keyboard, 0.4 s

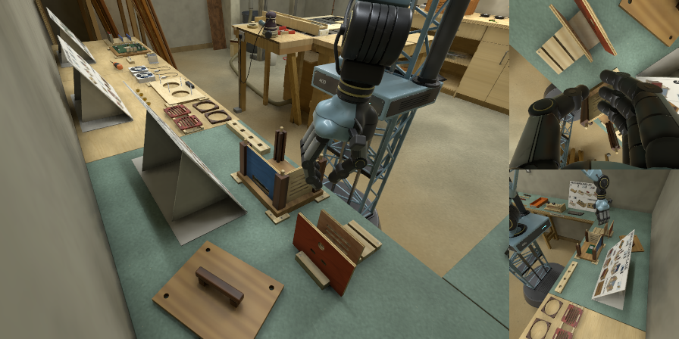R 164 366 461, -8 100 1, -99 -8 10, 15, tips 0 -21 176, 30 18 178, 0 18 178, -30 18 178. Base. Camera 554, 2 62 79, 100 -2 0

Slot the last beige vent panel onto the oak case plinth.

> d8 s24 q15
